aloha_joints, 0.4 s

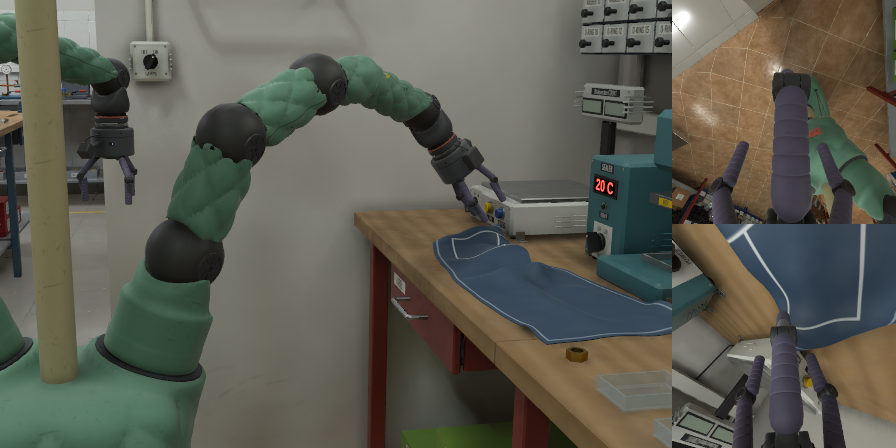R joints 47 4 36 52 -47 53 153, 376 -789 959, -2 -59 -81, 3 81 -59, 64. L joints -33 27 11 82 -18 73 40, 493 -49 974, 0 0 -100, 0 -100 0, 102. Torso joints 61. Camera -1183 -184 1269, 96 -18 -21, -18 -98 1
[-0.577, 0.470, 0.188, 1.427, -0.306, 1.266, 0.701, 1.00, 0.817, 0.067, 0.627, 0.905, -0.821, 0.917, 2.671, 0.63, 0.061]

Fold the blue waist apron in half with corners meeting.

[-0.577, 0.469, 0.188, 1.428, -0.306, 1.266, 0.701, 1.00, 0.837, 0.072, 0.709, 0.932, -0.893, 0.825, 2.771, 0.51, 0.061]
